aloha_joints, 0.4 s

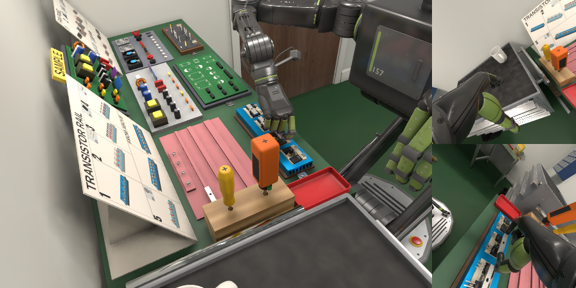R joints 94 51 -91 119 101 -54 -21, 398 -89 857, 9 -1 -100, 10 99 0, 30, tips 16 16 108, 16 77 108, 7 45 64, -10 42 58, -22 41 52. L joints 102 50 -46 98 76 -115 38, 458 288 1124, 0 0 -100, -100 0 0, 96, tips 15 12 123, 21 -106 124, 4 -106 125, -13 -107 122, -28 -104 102. Torso joints 274. Base. Camera 814 425 1431, -30 -67 -68, -87 49 -10
[1.778, 0.873, -0.805, 1.702, 1.328, -2.011, 0.668, 1.00, 0.015, 0.012, 0.123, 0.021, -0.106, 0.124, 0.004, -0.106, 0.125, -0.013, -0.107, 0.122, -0.028, -0.104, 0.102, 1.648, 0.898, -1.592, 2.072, 1.765, -0.944, -0.368, 0.31, 0.016, 0.016, 0.108, 0.016, 0.077, 0.108, 0.007, 0.045, 0.064, -0.010, 0.042, 0.058, -0.022, 0.041, 0.052, 0.274, 0.000, 0.000, 0.000]

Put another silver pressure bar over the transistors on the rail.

[1.780, 0.873, -0.805, 1.701, 1.328, -2.012, 0.668, 1.00, 0.015, 0.012, 0.123, 0.021, -0.106, 0.124, 0.004, -0.106, 0.125, -0.013, -0.107, 0.122, -0.028, -0.104, 0.102, 1.644, 0.898, -1.608, 2.066, 1.762, -0.930, -0.380, 0.15, 0.016, 0.019, 0.107, 0.016, 0.074, 0.108, 0.007, 0.045, 0.065, -0.010, 0.041, 0.058, -0.021, 0.040, 0.053, 0.274, 0.000, 0.000, 0.000]
